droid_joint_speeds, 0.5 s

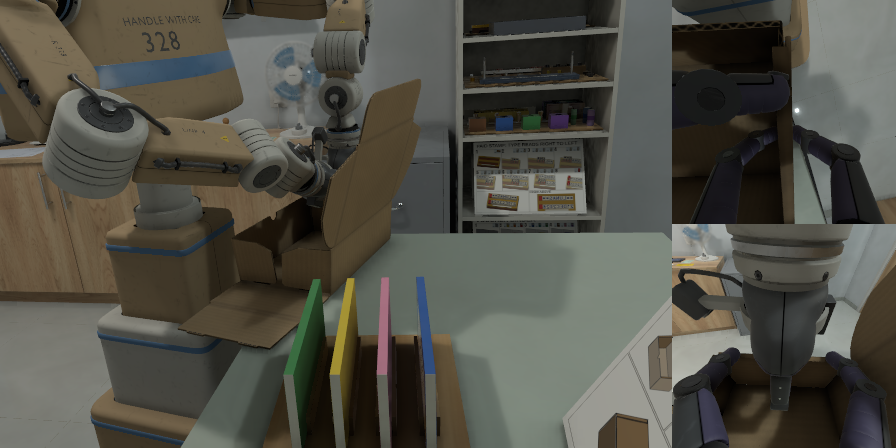R joints 48 25 -83 92 -22 2 136, 348 64 887, 8 90 -42, 100 -9 0, 101, tips 0 -60 146, 0 57 147. L joints 86 -1 -115 84 -64 -2 80, 346 72 824, -1 0 -100, 11 99 0, 9, tips 0 15 145, 0 -11 145. Torso joints 541. Base. Camera 683 -842 1169, -35 88 -33, 94 34 -7

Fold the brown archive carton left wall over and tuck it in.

[0.03, 0.04, 0.04, 0.13, -0.05, -0.07, 0.07, 0.22, 0.000, 0.002, 0.001, 0.000, 0.002, 0.001, 0.00, 0.00, 0.00, 0.01, 0.00, -0.01, 0.01, 0.92, 0.000, 0.000, 0.000, 0.000, 0.000, 0.000, 0.000, 0.000, 0.000, 0.000]
